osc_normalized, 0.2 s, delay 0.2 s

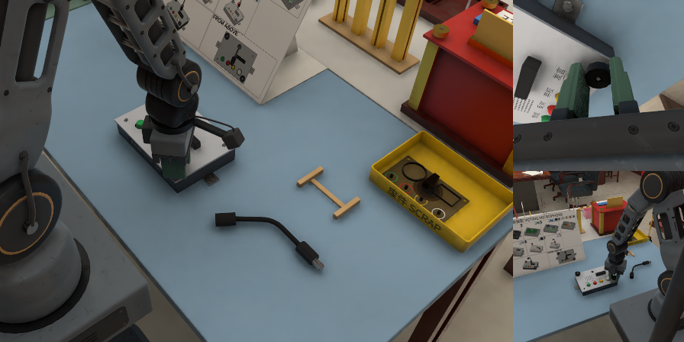R 352 82 57, 0 0 -100, -72 -69 0, 25. Base. Camera 10 -482 787, 45 48 -75, 76 -65 4

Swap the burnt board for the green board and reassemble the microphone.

[-0.005, 0.002, 0.000, 0.004, 0.009, -0.664, 1.00, 0.000, 0.000, 0.000]
